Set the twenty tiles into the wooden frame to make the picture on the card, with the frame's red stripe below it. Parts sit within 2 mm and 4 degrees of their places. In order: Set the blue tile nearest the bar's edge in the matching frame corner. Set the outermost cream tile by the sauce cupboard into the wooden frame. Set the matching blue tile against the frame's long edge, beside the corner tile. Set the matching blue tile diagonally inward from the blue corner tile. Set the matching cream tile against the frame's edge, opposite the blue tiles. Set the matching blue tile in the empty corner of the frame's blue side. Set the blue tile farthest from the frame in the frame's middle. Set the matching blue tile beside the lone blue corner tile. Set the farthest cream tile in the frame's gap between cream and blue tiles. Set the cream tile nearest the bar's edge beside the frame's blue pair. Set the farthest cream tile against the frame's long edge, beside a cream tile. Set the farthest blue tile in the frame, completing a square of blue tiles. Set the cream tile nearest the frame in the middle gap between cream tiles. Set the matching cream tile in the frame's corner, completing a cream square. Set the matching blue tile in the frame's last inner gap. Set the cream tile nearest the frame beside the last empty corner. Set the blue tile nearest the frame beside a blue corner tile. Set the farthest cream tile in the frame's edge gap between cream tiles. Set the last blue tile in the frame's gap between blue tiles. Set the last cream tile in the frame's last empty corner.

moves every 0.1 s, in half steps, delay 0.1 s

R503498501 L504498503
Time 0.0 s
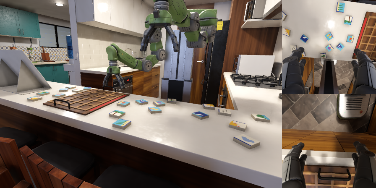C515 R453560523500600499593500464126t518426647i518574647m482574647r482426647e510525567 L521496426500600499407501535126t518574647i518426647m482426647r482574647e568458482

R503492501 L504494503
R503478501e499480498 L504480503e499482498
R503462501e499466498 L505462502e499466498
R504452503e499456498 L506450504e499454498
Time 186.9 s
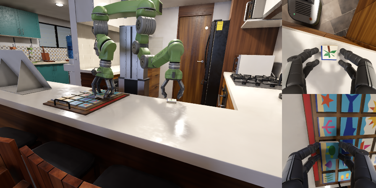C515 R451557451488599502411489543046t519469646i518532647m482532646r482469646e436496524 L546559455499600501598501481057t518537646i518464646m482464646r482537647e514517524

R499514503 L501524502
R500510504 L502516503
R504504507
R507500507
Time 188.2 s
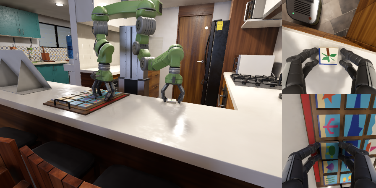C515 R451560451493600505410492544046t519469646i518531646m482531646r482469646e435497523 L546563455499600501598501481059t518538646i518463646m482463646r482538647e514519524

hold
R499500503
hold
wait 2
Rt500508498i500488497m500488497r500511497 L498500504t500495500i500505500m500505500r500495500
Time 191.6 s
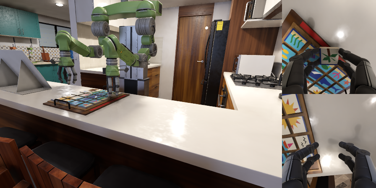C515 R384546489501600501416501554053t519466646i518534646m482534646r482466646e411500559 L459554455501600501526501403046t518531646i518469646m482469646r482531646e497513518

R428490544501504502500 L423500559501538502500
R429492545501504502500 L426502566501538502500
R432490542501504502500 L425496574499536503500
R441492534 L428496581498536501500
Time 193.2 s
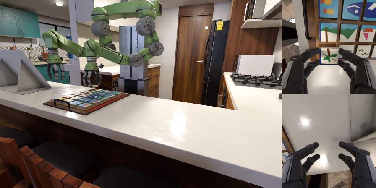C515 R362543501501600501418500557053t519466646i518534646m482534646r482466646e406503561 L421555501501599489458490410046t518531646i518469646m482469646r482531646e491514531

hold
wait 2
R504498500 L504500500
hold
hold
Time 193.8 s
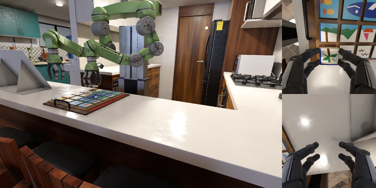C515 R363543501501600501418500557053t519466646i518534646m482534646r482466646e406503561 L421555501501599489458490410046t518531646i518469646m482469646r482531646e492514531

hold
L504506502500502500500
L505516501498504501500
L505520501
L503516501
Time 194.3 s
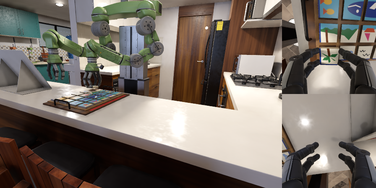C515 R363543501501600501418500557053t519466646i518534646m482534646r482466646e406503561 L421557501501599488456490411046t518531646i518469646m482469646r482531646e493516531

L504512502
L504510502
L501506506
L499502510501500502500
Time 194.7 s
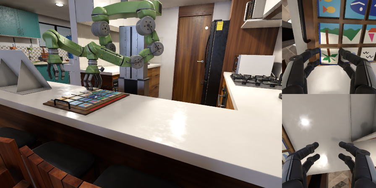C515 R363543501501600501418500557053t519466646i518534646m482534646r482466646e406503561 L422560501501599488456490411046t518531646i518469646m482469646r482531646e493517532

L500502507508500505500
L503504501511500507500
hold
hold
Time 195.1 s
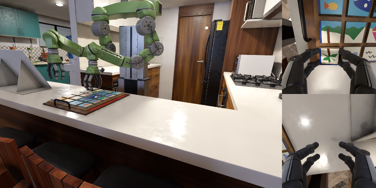C515 R363543501501600501418500557053t519466646i518534646m482534646r482466646e406503561 L421560502498600493457493410046t518531646i518469646m482469646r482531646e494518531

L503500501500500500500
hold
Lt500488497i500517496m500517496r500483496
Lt500496499i500506499m500506499r500494499
Lt500501500i500499500m500499500r500501500
Lt500501500m500499500r500501500
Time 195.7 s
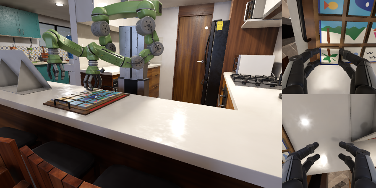C515 R363543501501600501418500557053t519466646i518534646m482534646r482466646e406503561 L421560502498600494457493410049t518534646i518468646m482468646r482534646e494518531

Lt500501500i500498500m500498500r500501500
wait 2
L504498502
L502496503
L501490502i500499500m500499500
L502484499
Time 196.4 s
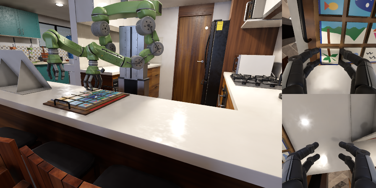C515 R363543501501600501418500557053t519466646i518534646m482534646r482466646e406503561 L421560502498600494457493410051t518534646i518467646m482467646r482535647e494517531

L511472487
L518462468502500499500
L540466438503500498500
L559476412507500496500i500499500
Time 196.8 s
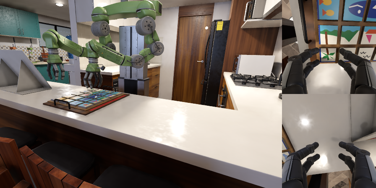C515 R363543501501600501418500557053t519466646i518534646m482534646r482466646e406503561 L424554497498600495457494410052t518534646i518466646m482466646r482534647e494514530

L576482395507500496500
L583482391507500496500m500499500
L587486397
L588488406501500497500
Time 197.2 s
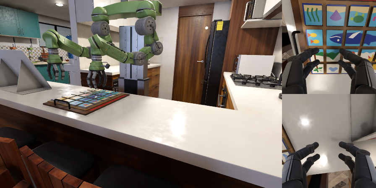C515 R363543501501600501418500557053t519466646i518534646m482534646r482466646e406503561 L439550476500600500456500410052t518534646i518466646m482466646r482534647e496509525

L595488414i500500501
L601486415m500500501
L605486419
L605486422
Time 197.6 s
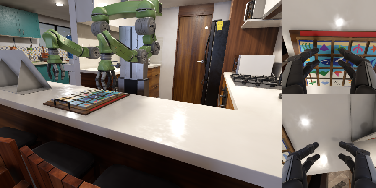C515 R363543501501600501418500557053t519466646i518534646m482534646r482466646e406503561 L458548458500600501456501410053t518534646i518466647m482465646r482534647e499505520

L609488429
L610488438
L598488454
L579490468
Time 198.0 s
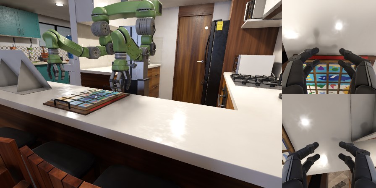C515 R363543501501600501418500557053t519466646i518534646m482534646r482466646e406503561 L480546444500600501456501410052t518534646i518466647m482466647r482534647e503502515

L548494482
L519494493
hold
L499498503
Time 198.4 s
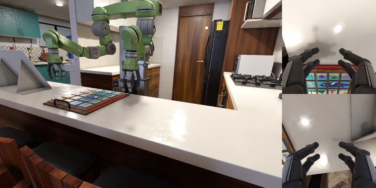C515 R363543501501600501418500557053t519466646i518534646m482534646r482466646e406503561 L489545440501600500456500410052t518534646i518466647m482466647r482534647e504501513

hold
hold
hold
hold
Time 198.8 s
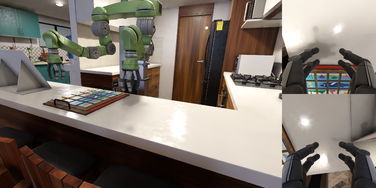C515 R363543501501600501418500557053t519466646i518534646m482534646r482466646e406503561 L488545440501600500456500410052t518534646i518466647m482466647r482534647e504501514

hold
hold
hold
hold
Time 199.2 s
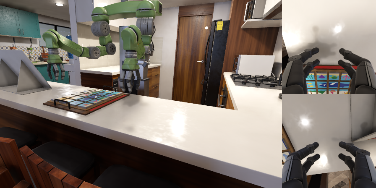C515 R363543501501600501418500557053t519466646i518534646m482534646r482466646e406503561 L488545441501600500456501410052t518534646i518466647m482466647r482534647e504501514

hold
hold
hold
hold
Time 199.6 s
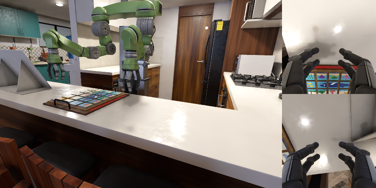C515 R363543501501600501418500557053t519466646i518534646m482534646r482466646e406503561 L488545441501600500456501410052t518534646i518466647m482466647r482534647e504501514

done
